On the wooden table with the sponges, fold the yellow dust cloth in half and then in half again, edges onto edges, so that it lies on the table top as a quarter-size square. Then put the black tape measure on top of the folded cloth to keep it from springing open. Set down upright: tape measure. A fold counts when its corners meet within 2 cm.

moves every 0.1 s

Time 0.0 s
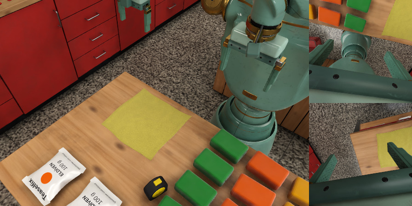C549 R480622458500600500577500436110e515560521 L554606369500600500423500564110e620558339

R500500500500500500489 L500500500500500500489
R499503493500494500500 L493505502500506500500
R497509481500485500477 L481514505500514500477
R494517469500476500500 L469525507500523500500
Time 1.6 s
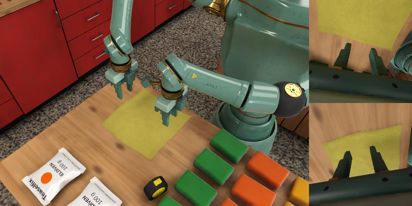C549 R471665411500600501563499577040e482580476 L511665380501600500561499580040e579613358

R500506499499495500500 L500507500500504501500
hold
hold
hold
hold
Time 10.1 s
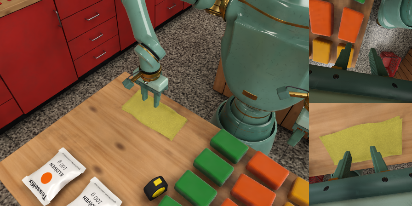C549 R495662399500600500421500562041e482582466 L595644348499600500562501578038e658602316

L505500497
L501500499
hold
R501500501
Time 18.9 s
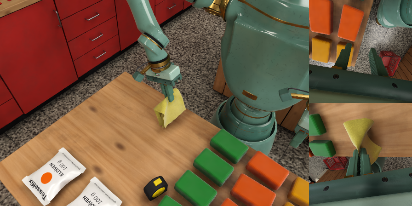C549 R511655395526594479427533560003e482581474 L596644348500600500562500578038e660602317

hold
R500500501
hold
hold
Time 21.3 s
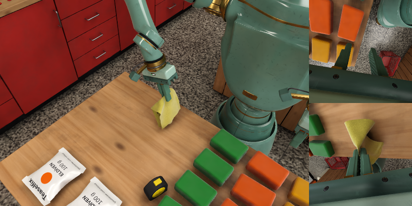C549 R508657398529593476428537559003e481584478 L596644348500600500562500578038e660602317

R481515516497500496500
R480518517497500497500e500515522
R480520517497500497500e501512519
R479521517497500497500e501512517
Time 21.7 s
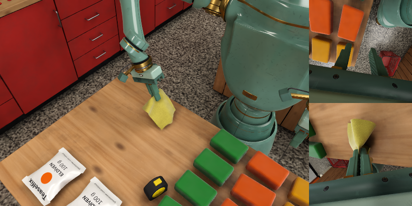C549 R499666406534590472431544557003e481591488 L596644348500600500562500578038e660602317

R478523519498500497500e501511515
R477523519498500497500
R477521518497500497500
R479518518497500497500
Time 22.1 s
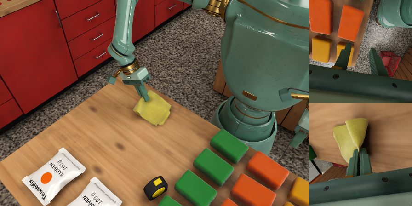C549 R489676414539587468433550555003e482597495 L596644348500600500562500578038e660602317

R481515516498500498500
R484512513499500498500
R488509510
R493504506
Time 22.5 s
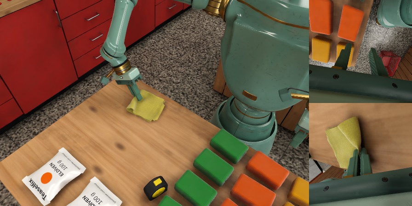C549 R483681419541585467434553554003e482601498 L596644348500600500562500578038e660602317

hold
hold
hold
hold
R500499501499500500513 L485501500500494503503
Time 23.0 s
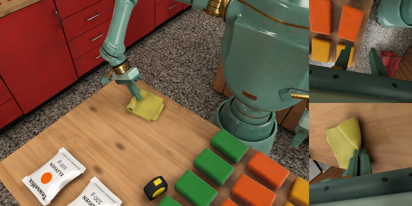C549 R482680419541585467434552554003e483601498 L595644348499600500561501579038e660602317

R498498502499500500527 L468503498500487506506
R495496503 L454504497500482509500
R493492505501500500500 L445505497500479512500e467514498
R489478510503500503500 L441506496501478513500
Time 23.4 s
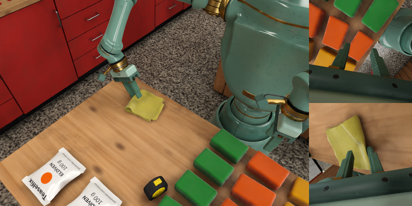C549 R480677421540586467434552554030e483600500 L573646346485599499536507593044e647605316

R483463516505500507500 L441507495501477513505
R475456525507500509500 L441508494500476513500
R468457532509500510500 L441508493500477514500
R464461537509500510500 L442509492500477514500
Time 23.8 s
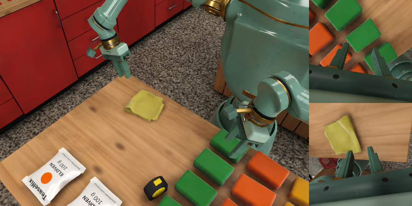C549 R468659433527593477428536559030e487598508 L547650344469595491500509600049e631611318

R463466538509500510500 L443510491500477514500
R466473535508500509500 L443511490500477514500e465519514
R474481528506500507500 L445513488500477513503e466520517
R485490516504500504500 L451515487500479512500
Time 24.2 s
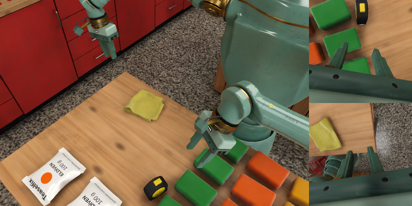C549 R455649447516598485425522562030e490599513 L523656339458588479465505593052e615618325

L461515487499482511500
R500499501 L472514488499486509500
L481511491500490507500
L490506495
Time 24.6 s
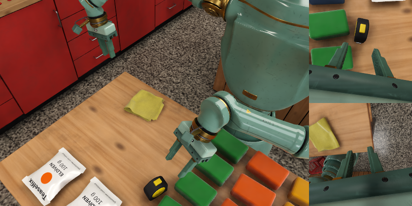C549 R455648448516598487425521562030e490598513 L511662335454584471447500585052e606623331

L497502498499498502500
hold
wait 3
L501499500
hold
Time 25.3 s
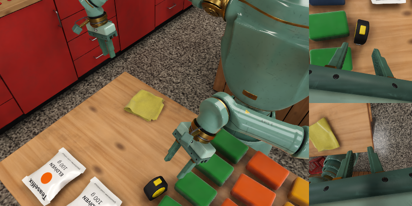C549 R455648448516598487425521562030e490598513 L511662334453583470447501585052e606624331

hold
L491507493500501500497
L482515486
L478520485500502500500
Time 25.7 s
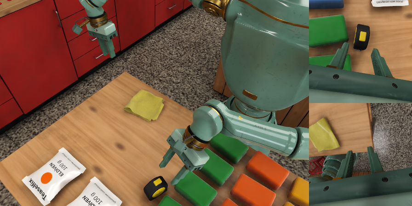C549 R455648448516598487425521562030e490598513 L506667330453583470448501585049e604625333

L478521485
L482520488
L486518491500500501500
L490514493
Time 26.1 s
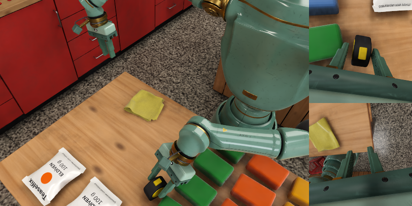C549 R455648448516598487425521562030e490598513 L498675326453583471448501586049e597628339

L493510496
L497506498
hold
hold
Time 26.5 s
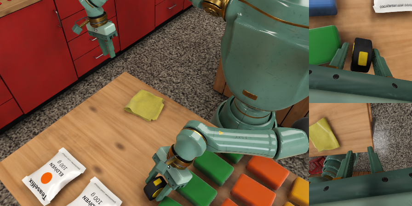C549 R455648448516598487425521562030e490598513 L497678325453583471449501586049e596628341

hold
L500500500500500500460
L500500500500500500460
L500499500500500500465
hold
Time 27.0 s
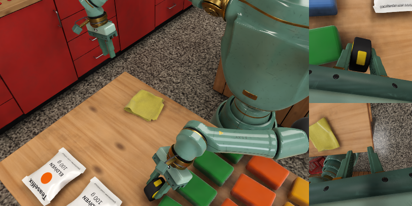C549 R455648448516598487425521562030e490598513 L497678325453583471448501586034e596628342

L500494502500502500500
L500485505500505500500
L501475515500509501500
L503467531500514500500
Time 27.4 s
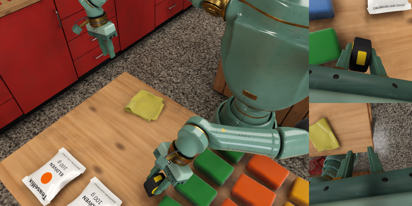C549 R455648448516598487425521562030e490598513 L497672328450583475455500589035e597627339

L504467545500518500500e505488490
L504474554500519500500
L505482558500518500500
L505487559501518500500
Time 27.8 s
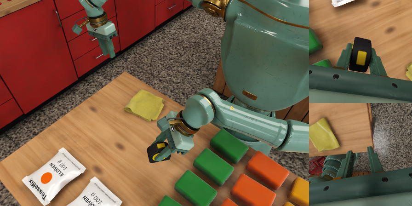C549 R455648448516598487425521562030e490598513 L499661350445583488481501598035e598624337

L505491561501519499500
L505495560500519499500
L506498560500519500500
L506500562501518500500
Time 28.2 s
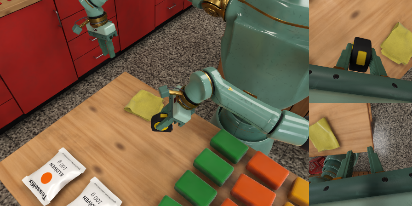C549 R455648448516598487425521562030e490598513 L501659376445583505509501600035e595624340

L506502558500517500500
L505505552500516500500
L504507544501514500500
L504508535501512500500
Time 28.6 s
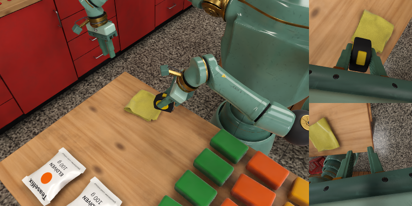C549 R455648448516598487425521562030e490598513 L504661399448583518533500594035e590627347

L503506523500508500500
L502502510
hold
hold
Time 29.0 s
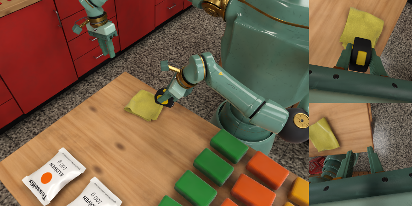C549 R455648448516598487425521562030e490598513 L504663405449583522539500592035e589628349

R501501487501499499508
R501504473502497499520
R502507462503496499500
R504509455503496499513
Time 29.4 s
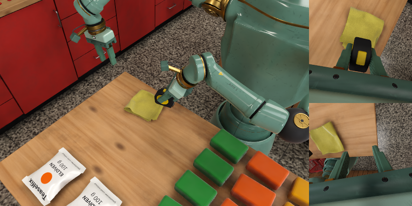C549 R455650437518598490423520560050e486591503 L504663405449583522539500592035e589628349

R507511452502496499500
R510513452502496500513
R513515454503496500500
R516517455503496499512
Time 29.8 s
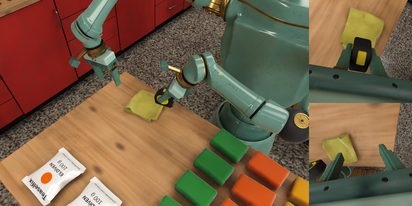C549 R458656416520598496419519556076e481585480 L504663405449583522539500592035e589628349

R520520457502496499500
R524522461502496499500
R528524464502496499500
R530525468502496499500
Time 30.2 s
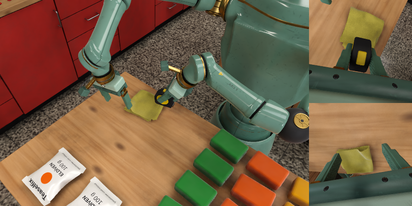C549 R468666398522597502416518552088e481588460 L504663405449583522539500592035e589628349

R530523474502496499500
R528521481502497499503
R523517486501497500500
R517512491500498500500
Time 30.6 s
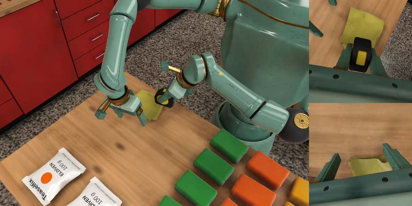C549 R480676389523597507414517548091e483592449 L504663405449583522539500592035e589628349

R509506496
hold
R500499501500500500500
hold
R501498500500501500492 L503499500
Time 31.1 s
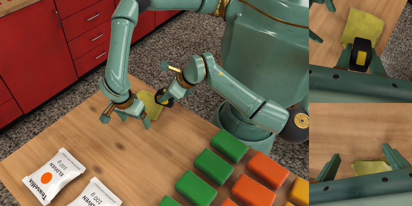C549 R482677388524597507414518547091e483592447 L504663405449583522539500592035e589628349

R501494500501506500500 L514496495
R503489501501514501483 L526494490
R506486503502526503500e498488512 L535492486
R509486505504538504491e498486517 L538492485
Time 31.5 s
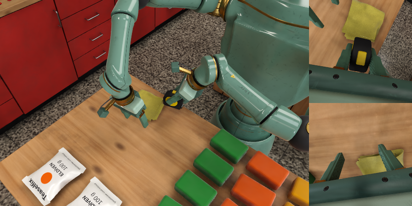C549 R483673388523597504426515566074e483589450 L514661401449583522539500592035e595628341

R512489507505547505500e499484517 L535492486
R513493508505553505491e501482515 L531493488e514497489
R514498509505555505500e501486512 L525495491e518496485
R514502510506555505496e502488508 L518497493
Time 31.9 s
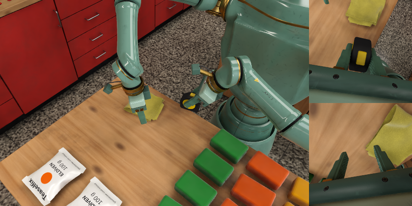C549 R488671391515599496494505600056e483582457 L527658395449583522539500592035e605627333

R513505509506555505500e502492503 L510497496
R512508509505554505500e501497500
R510509508505551505500e501500496
R509508507505546504500e501502493
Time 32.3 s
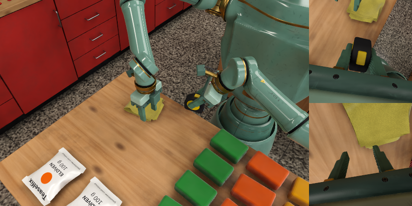C549 R493674395504600497568500573052e484580457 L530658394449583522539500592035e607626331

R507507505504535503500e500504494
R505505503502524503500e499506496
R503503503501513501500e499504499
hold
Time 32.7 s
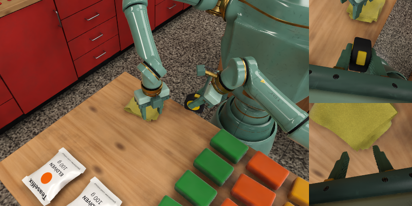C549 R496677396500600500591500541052e484581455 L530658394449583522539500592035e607626331

R500499500500500500500
hold
hold
hold
R499507501
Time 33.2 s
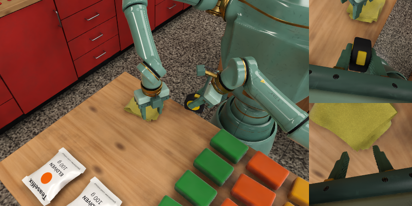C549 R496677396500600500591500541052e484581455 L530658394449583522539500592035e607626331

R498513502
R498513501
R499510501
R501507500
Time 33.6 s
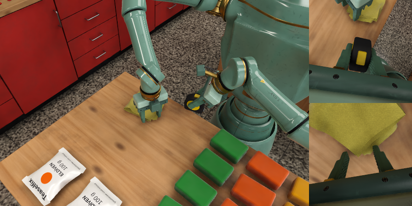C549 R495682397500600500591500541052e483584454 L530658394449583522539500592035e607626331

R501505500500500500496
R500503500
R498502500500500500496
R497501499
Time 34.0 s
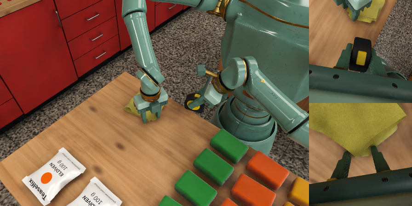C549 R495683396501600500591499541045e483585453 L530658394449583522539500592035e607626331

R497501499500500501494
R498501499
R498502499499500501496
R498502500
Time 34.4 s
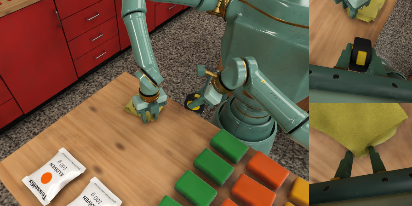C549 R494683396500600500591500541036e483585453 L530658394449583522539500592035e607626331

R497501500500500500500
hold
hold
hold
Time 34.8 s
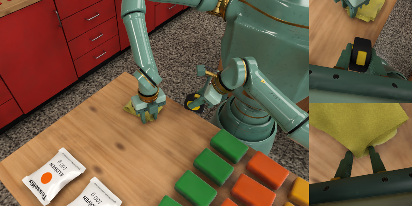C549 R493683396500600500591499541035e483586453 L530658394449583522539500592035e607626331

R500498500e499502502
R500494500500500501507
R499489500
R499484499500500500510
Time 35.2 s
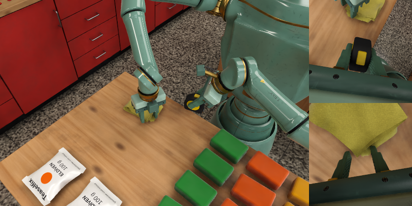C549 R493681396500600500591500541042e483585454 L530658394449583522539500592035e607626331

R502483495
R503484492
R503490495
hold
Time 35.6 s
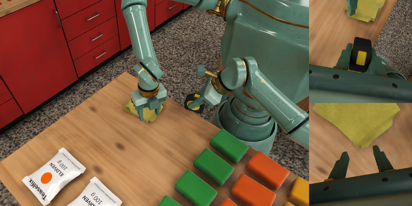C549 R493675393500600500591500541053e484581454 L530658394449583522539500592035e607626331

R500499500
hold
R501501501500501500493
R500508503500505500500
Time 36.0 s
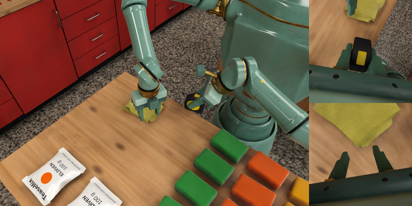C549 R493675393500600501591500541045e484581454 L530658394449583522539500592035e607626331

R500515504499508500500
R500516503499506500500
R500515502
R500511500
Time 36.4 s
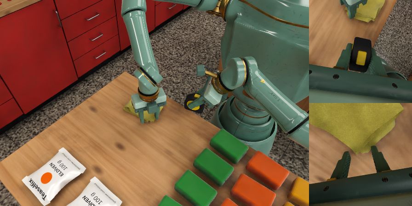C549 R493682394500600500594500533046e484584452 L530658394449583522539500592035e607626331

R500506500500500500496
R500502500
R499502500500500501495
R498502500
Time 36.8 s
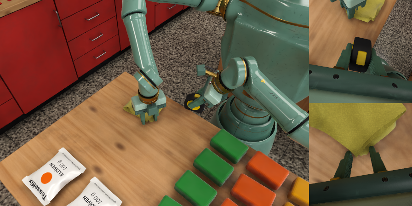C549 R493683394500600500594500533037e484585451 L530658394449583522539500592035e607626331

R497501500500500500494
R496502499
R496502499500500501496
hold
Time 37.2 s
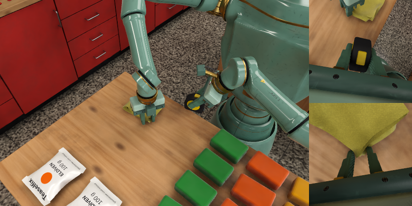C549 R492683394500600501594500533027e484586451 L530658394449583522539500592035e607626331

R497501500
R498501500499500500500
hold
hold
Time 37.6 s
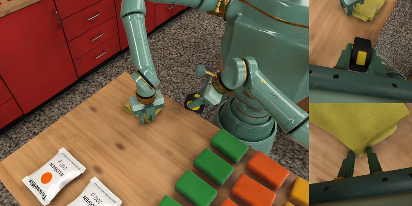C549 R491683394500600500594500533027e484586452 L530658394449583522539500592035e607626331

R500498500
R500494500500500500507
R499489500
R498484498500500500518
